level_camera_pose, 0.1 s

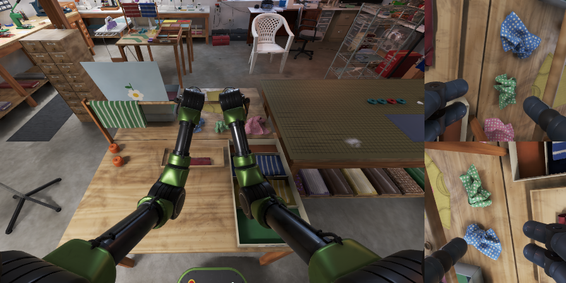R 77 513 666, 3 89 45, -6 45 -89, 50, tips 0 -34 146, 12 33 147, -12 33 147. L -81 510 665, -4 89 46, -6 -46 89, 50, tips 0 34 146, 12 -32 147, -12 -33 147. Base. Head 0 48. Camera 881, 0 74 67, 100 0 0
R519628416503589545494545411050t500500500i500500500m500500500 L480628416496589546494454589050t500500500i500500500m500500500 B500500500 E500500

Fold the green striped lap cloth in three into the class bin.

R519628417503589545494545411050 L480628416497589546494454589050 B500562500 E499500
